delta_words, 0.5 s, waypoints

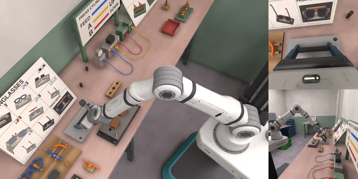R -267 1138 580, -57 76 32, 49 0 87, 100. Base. Camera 1177, 0 83 55, 100 0 0

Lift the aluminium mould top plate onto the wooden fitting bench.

R right 1 up 2 close 13 B500500500
